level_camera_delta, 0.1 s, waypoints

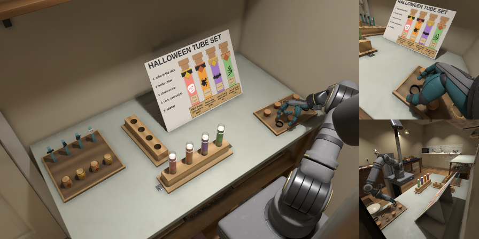R 429 906 827, -39 87 -31, -62 0 78, 28, tips 13 11 105, 13 68 106, 5 37 63. Base. Camera 960, 0 74 67, 100 0 0

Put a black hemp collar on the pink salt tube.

R494527510501499499501t500499500i500500499m500500500 B500500500
